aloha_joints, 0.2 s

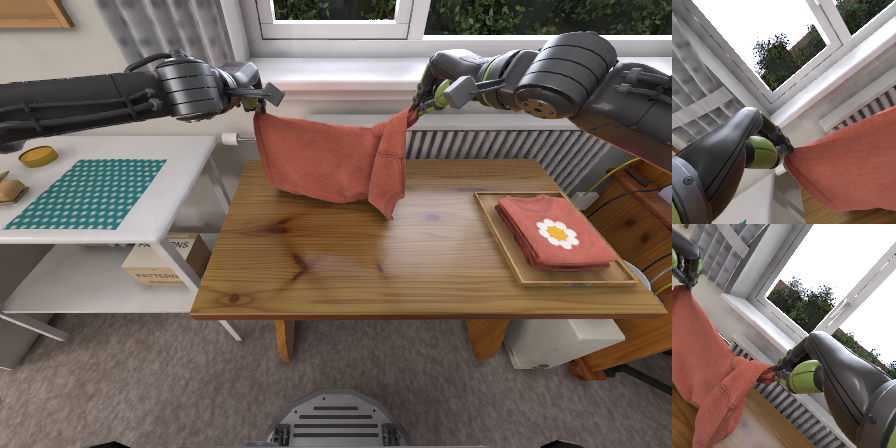R joints 99 56 -80 113 53 -51 52, 572 -158 297, 50 19 -85, 80 29 53, 0, tips 16 43 124, 23 54 127, 4 46 124, -13 47 122, -28 49 109. L joints 113 43 -108 102 39 -52 79, 641 160 261, 53 -3 -85, -85 7 -53, 0, tips 12 -50 121, 21 -45 123, 4 -54 127, -13 -47 121, -28 -49 109. Torso joints 285. Base. Head 0 49. Camera 100 0 511, 66 0 -75, 0 -100 0
[1.970, 0.743, -1.882, 1.775, 0.676, -0.915, 1.385, 0.00, 0.012, -0.050, 0.121, 0.021, -0.045, 0.123, 0.004, -0.054, 0.127, -0.013, -0.047, 0.121, -0.028, -0.049, 0.109, 1.721, 0.979, -1.403, 1.974, 0.921, -0.886, 0.900, 0.00, 0.016, 0.043, 0.124, 0.023, 0.054, 0.127, 0.004, 0.046, 0.124, -0.013, 0.047, 0.122, -0.028, 0.049, 0.109, 0.285, 0.000, 0.000, 0.000, -0.002, 0.851]

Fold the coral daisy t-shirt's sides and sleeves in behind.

[1.956, 0.805, -1.892, 1.879, 0.674, -0.951, 1.403, 0.00, 0.021, -0.083, 0.100, 0.019, -0.028, 0.113, 0.005, -0.038, 0.119, -0.013, -0.047, 0.122, -0.028, -0.049, 0.109, 1.700, 0.996, -1.414, 2.057, 0.913, -0.929, 0.930, 0.00, 0.021, 0.084, 0.099, 0.018, 0.025, 0.112, 0.005, 0.036, 0.118, -0.013, 0.047, 0.122, -0.028, 0.049, 0.109, 0.286, 0.000, 0.000, 0.000, -0.002, 0.851]
